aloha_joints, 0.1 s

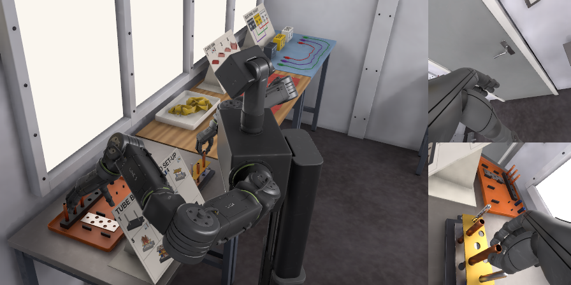R joints 87 143 -125 109 131 -38 -87, 121 -521 989, 5 0 -100, 95 31 5, 6, tips 13 30 104, 20 50 105, 5 46 105, -9 36 47, -18 36 43. L joints 118 52 -96 119 79 -82 68, 493 165 1297, 0 0 -100, -100 0 0, 81, tips 13 10 103, 18 -89 104, 3 -90 105, -11 -90 102, -24 -88 86. Torso joints 877. Base. Camera 322 1102 2071, -13 -84 -53, -99 12 4
[2.052, 0.908, -1.668, 2.075, 1.372, -1.423, 1.186, 1.00, 0.013, 0.010, 0.103, 0.018, -0.089, 0.104, 0.003, -0.090, 0.105, -0.011, -0.090, 0.102, -0.024, -0.088, 0.086, 1.517, 2.494, -2.173, 1.894, 2.283, -0.669, -1.520, 0.07, 0.013, 0.030, 0.104, 0.020, 0.050, 0.105, 0.005, 0.046, 0.105, -0.009, 0.036, 0.047, -0.018, 0.036, 0.043, 0.877, 0.000, 0.000, 0.000]

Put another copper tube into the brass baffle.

[2.055, 0.907, -1.666, 2.072, 1.376, -1.425, 1.184, 1.00, 0.013, 0.010, 0.103, 0.018, -0.089, 0.104, 0.003, -0.090, 0.105, -0.011, -0.090, 0.102, -0.024, -0.088, 0.086, 1.524, 2.491, -2.207, 1.885, 2.307, -0.639, -1.571, 0.00, 0.015, 0.037, 0.102, 0.019, 0.043, 0.103, 0.005, 0.044, 0.104, -0.009, 0.036, 0.047, -0.018, 0.035, 0.043, 0.875, 0.000, 0.000, 0.000]
